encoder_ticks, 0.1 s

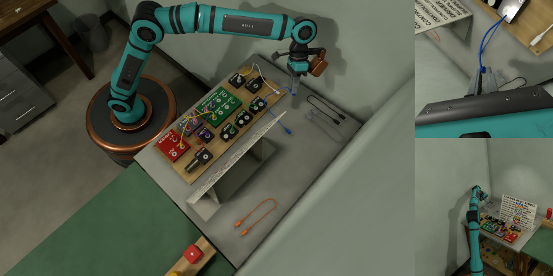R joints -51 26 70 -31 82 -4, 699 598 148, 43 -29 -86, -74 44 -52, 11. Camera 1059 23 1019, -39 18 -90, 55 84 -7
1471,2345,2850,1690,2975,2004,11

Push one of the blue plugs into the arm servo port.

1471,2341,2866,1696,3026,1914,0
